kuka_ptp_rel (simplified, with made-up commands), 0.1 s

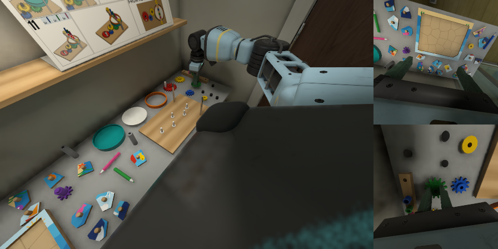R joints 103 68 -76 60 85 -84 -24, 516 -630 800, 0 -1 -100, -26 96 -1, 20. L joints 117 46 -61 105 94 -115 60, 491 249 1003, 0 0 -100, 0 100 0, 110. Torso joints 350. Base. Head -55 52. Camera 177 -62 1244, 36 -51 -78, -82 -58 0

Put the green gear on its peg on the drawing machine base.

R: PTP_REL {A1 0.02, A2 1.91, A3 0.56, A4 6.17, A5 -0.12, A6 -1.05, A7 3.59}
R: GRIP(0.0)
